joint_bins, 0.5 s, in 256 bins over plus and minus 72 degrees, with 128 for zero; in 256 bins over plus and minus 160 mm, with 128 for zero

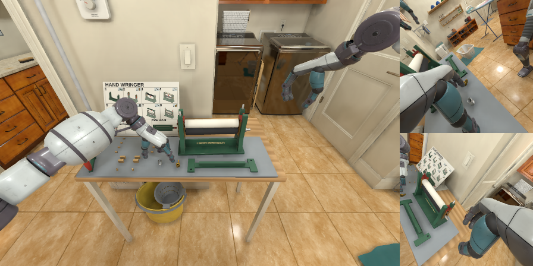R joints 148 72 -113 105 95 -58 10, 724 -397 327, 0 0 -100, 92 39 0, 48, tips 21 24 153, 34 93 155, 10 92 155. L joints 85 38 -57 84 98 -83 -67, 740 138 53, 0 0 -100, 25 97 0, 74, tips 22 7 153, 22 -121 154, 8 -54 93. Torso joints 442. Base. Head -4 38. Camera 220 -7 590, 79 -6 -62, -8 -100 0

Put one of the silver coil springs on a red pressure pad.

128 128 128 128 128 128 128 103 128 128 128 128 128 128 128 128 128 127 128 128 128 127 129 127 95 128 114 128 128 142 128 128 128 128 128 128 128 128 128 128
